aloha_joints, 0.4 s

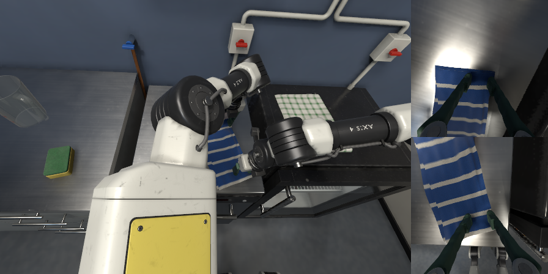R joints 142 -6 -106 97 -71 2 3, 531 60 859, 22 4 -98, 17 -98 0, 38. L joints 140 0 -126 56 -65 25 -21, 753 115 858, 14 3 -99, 18 -98 0, 40. Torso joints 316. Camera 258 252 1498, 54 -7 -84, -2 -100 7
[2.448, -0.009, -2.190, 0.973, -1.130, 0.431, -0.359, 0.32, 2.473, -0.112, -1.845, 1.689, -1.247, 0.027, 0.057, 0.31, 0.316]

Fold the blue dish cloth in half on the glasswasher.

[2.448, -0.015, -2.188, 0.972, -1.129, 0.429, -0.354, 0.35, 2.502, -0.112, -1.873, 1.701, -1.213, 0.048, 0.068, 0.35, 0.315]
